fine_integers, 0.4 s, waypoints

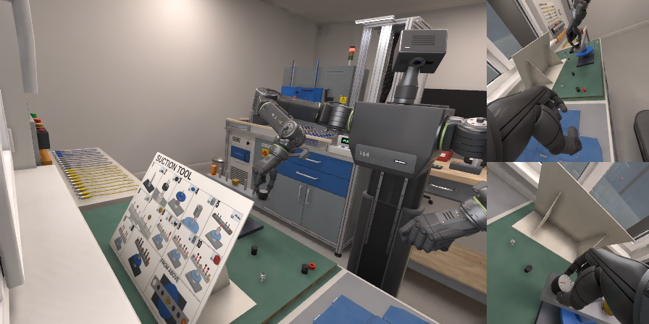R 502 -197 979, 0 1 -100, 97 -23 0, 15, tips 9 20 104, 14 58 106, 5 38 53, -9 36 47, -18 35 43. L 440 210 982, -21 -15 -96, -57 82 0, 17, tips 14 -19 90, 14 -60 92, 5 -37 62, -8 -34 55, -18 -33 50. Base. Camera 1056 289 1273, -66 -70 -27, -74 67 8
50165,-19709,97860,-24625,-19490,-110,1511,947,2000,10408,1412,5754,10555,544,3789,5267,-891,3600,4665,-1829,3505,4251,44045,20999,98209,8686,-27529,1207,1677,1412,-1900,9048,1389,-6010,9162,539,-3664,6189,-836,-3383,5506,-1758,-3298,4998,0,0,0

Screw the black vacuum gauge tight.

50209,-19551,97985,-26434,-16982,30,17,1947,4018,9807,1525,3763,9858,545,3793,5262,-864,3589,4668,-1791,3503,4249,44042,21088,98201,8685,-27529,1210,1726,1334,-1853,9052,1388,-6012,9158,541,-3674,6154,-840,-3377,5502,-1778,-3301,4972,2,-4,-1
